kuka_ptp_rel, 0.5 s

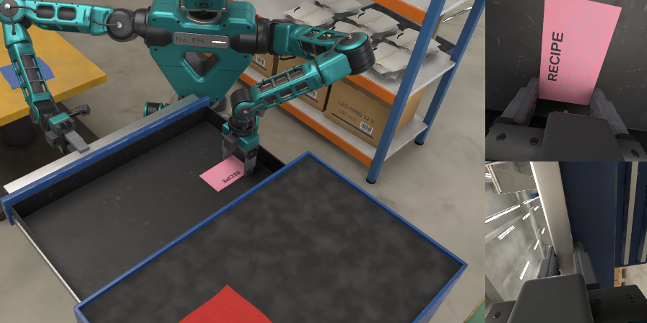R joints 30 95 -71 120 -129 -39 -74, 405 -277 916, 71 71 0, 0 0 -100, 24. L joints -62 145 56 124 101 -63 35, 349 126 864, 0 0 -100, -71 -71 0, 75. Torso joints 121. Camera 1340 89 1856, -71 4 -70, -2 100 8

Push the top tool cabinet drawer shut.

R: PTP_REL {A1 0.03, A2 0.02, A3 0.03, A4 0.07, A5 0.04, A6 0.09, A7 -0.02}
R: GRIP(0.0)
L: PTP_REL {A1 -0.05, A2 -0.07, A3 -0.06, A4 -0.03, A5 0.00, A6 0.01, A7 -0.18}
L: GRIP(94.0)
